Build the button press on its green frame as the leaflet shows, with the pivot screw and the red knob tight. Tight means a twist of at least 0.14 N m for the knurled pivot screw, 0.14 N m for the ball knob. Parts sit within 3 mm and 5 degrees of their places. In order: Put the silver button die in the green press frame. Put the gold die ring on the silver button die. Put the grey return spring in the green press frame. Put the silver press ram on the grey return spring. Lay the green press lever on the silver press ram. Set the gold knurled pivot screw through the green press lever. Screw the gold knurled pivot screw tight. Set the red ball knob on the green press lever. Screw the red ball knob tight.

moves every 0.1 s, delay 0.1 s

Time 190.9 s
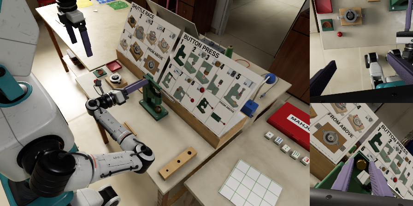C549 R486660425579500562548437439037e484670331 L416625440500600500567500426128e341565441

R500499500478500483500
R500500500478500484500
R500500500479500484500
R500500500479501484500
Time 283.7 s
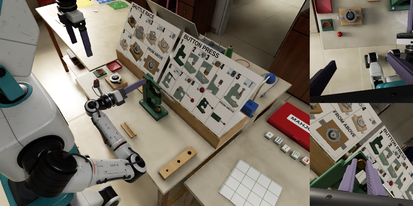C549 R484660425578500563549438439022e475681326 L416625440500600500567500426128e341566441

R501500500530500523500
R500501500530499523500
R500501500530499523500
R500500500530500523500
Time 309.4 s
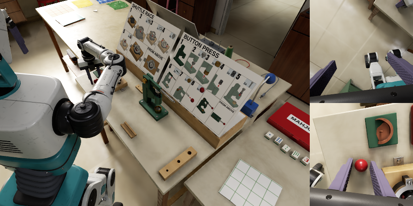C549 R408707474499600500594501534043e456630417 L339625436500600500599500487128e282565388

R500500500500500500497
hold
R500500500500500500497
hold
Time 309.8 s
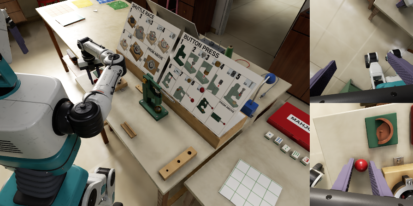C549 R408707474499600500594501534037e456630417 L339625436500600500599500487128e282565388

R500499500500500500497
hold
R500500500500500500497
hold
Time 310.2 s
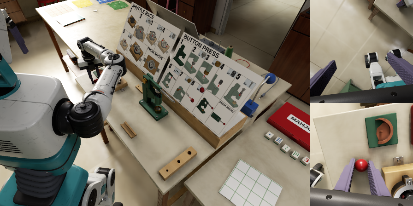C549 R408707474499600500594501534030e456630417 L339625436500600500599500487128e282565388

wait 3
R500500500500500500490
R500500500500500500490
R500500500500500500490
hold
hold
R500492500
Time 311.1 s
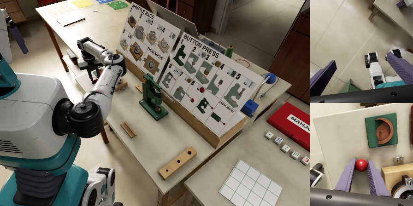C549 R408707474499600500594501534030e456630417 L339625436500600500599500487128e282565388

R500483500
R500475500
R501471498500499500500e505482500
R506469495501499500500 Le500501500
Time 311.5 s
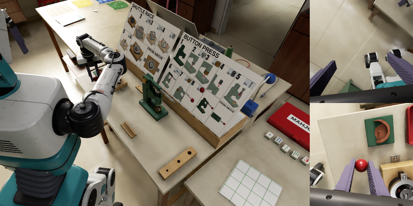C549 R408700474499600501594501534030e456627417 L339625436500600500599500487128e282565388

R512469491502500501500
R518471486e532484492
R524470481501499501500 Le501500500
R528474476502499501500e542486483
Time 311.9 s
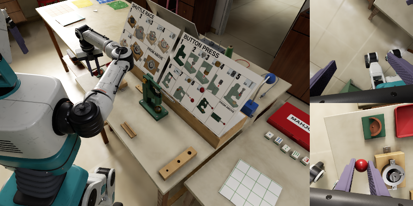C549 R413687470498600503594501535030e466620415 L339625436500600500599500487128e282564388

R531476473502499501500
R533475472501499501500
R533478471501499501500
R532479473502499502500
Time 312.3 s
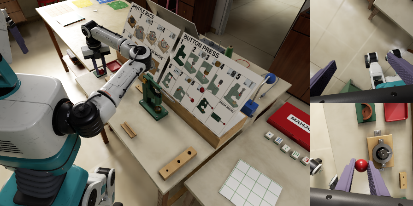C549 R426675459496600508593501537030e485615406 L339625436500600500599500487128e282566388

R530479475503499502500
R529478477505499502500e533493466
R528478477506498503500
R528478476507498503500
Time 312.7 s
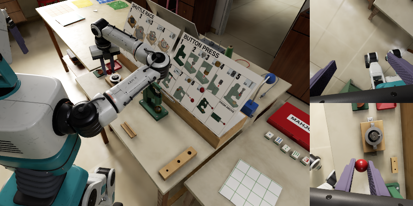C549 R440666448493599514592501538030e501612392 L339625436500600500599500487128e282566388

R528479476507498503500
R529480476506498503500
R529481476506498504500
R529482476507498504500
